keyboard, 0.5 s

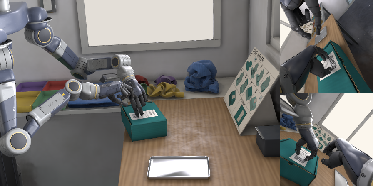R -88 636 1650, 62 77 18, 73 -64 22, 18, tips 15 30 125, 23 63 125, 6 64 125, -10 40 66, -21 39 60. L -52 723 1731, 27 96 -1, -21 7 98, 31, tips 15 -24 124, 24 -70 125, 6 -70 125, -10 -40 66, -21 -40 59. Base. Camera 810, -2 34 94, 100 6 0

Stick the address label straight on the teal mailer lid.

L> a18 f1 s5
